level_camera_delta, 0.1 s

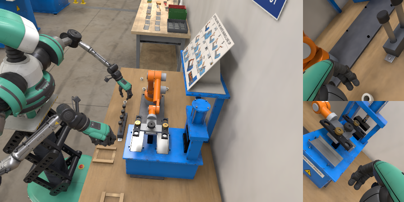R -164 691 539, 1 100 1, 99 -1 15, 37, tips 15 21 124, 24 73 125, 7 73 126, -10 40 66, -21 39 60. L -136 936 1145, -1 100 0, -90 -1 44, 30, tips 15 -24 124, 24 -69 125, 6 -69 125, -10 -40 66, -21 -39 60. Base. Camera 1005, 4 64 76, 100 -6 0

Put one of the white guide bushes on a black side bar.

R500500500t500499500i500500500m500501500r500500500l500501500 L500526500500500500501t500500500r499500499l500499500 B500500500
